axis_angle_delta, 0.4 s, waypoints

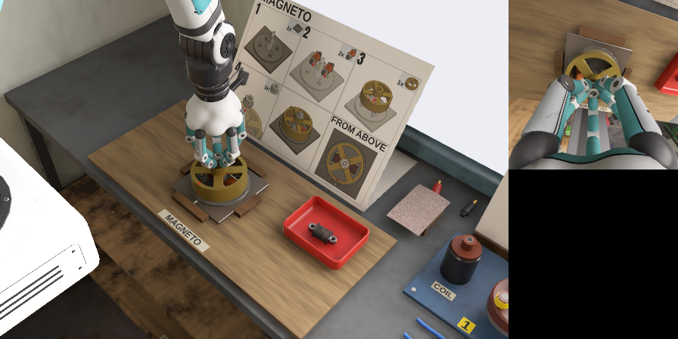R 518 117 100, 1 0 -100, -64 -76 0, 18, tips 0 -16 146, 15 -4 147, 10 13 147, -11 14 146, -16 -6 147. Camera 40 -462 817, 49 50 -71, 70 -71 -1

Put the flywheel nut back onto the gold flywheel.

position: 0.0 0.0 -0.2; rotation: 0.21 0.25 0.94 0.3; gripper: 2.7; thumb: 0.0 -0.6 0.0; index: 0.6 -0.2 0.0; middle: 0.3 0.5 0.0; ring: -0.3 0.5 0.0; little: -0.6 -0.2 0.0
